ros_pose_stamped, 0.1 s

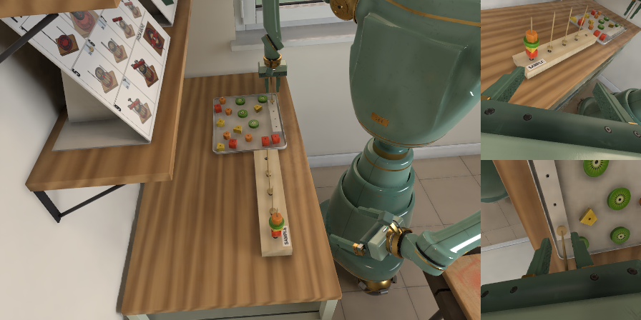R 147 -485 872, 0 0 -100, 79 -61 0, 32. L 486 162 939, 5 -89 -45, -100 -5 0, 110. Camera 986 400 1719, -41 -56 -72, -77 64 -6
right_pose: {position: {x: 0.1466, y: -0.4849, z: 0.8725}, orientation: {x: 0.899, y: 0.439, z: 0.001, w: 0.000}}
right_gripper: {position: 0.0321}
left_pose: {position: {x: 0.4863, y: 0.1619, z: 0.9386}, orientation: {x: 0.618, y: -0.587, z: 0.380, w: 0.359}}
left_gripper: {position: 0.1100}

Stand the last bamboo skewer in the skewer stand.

right_pose: {position: {x: 0.1416, y: -0.4904, z: 0.8681}, orientation: {x: 0.898, y: 0.439, z: 0.000, w: 0.001}}
left_pose: {position: {x: 0.4864, y: 0.1620, z: 0.9386}, orientation: {x: 0.619, y: -0.587, z: 0.380, w: 0.359}}
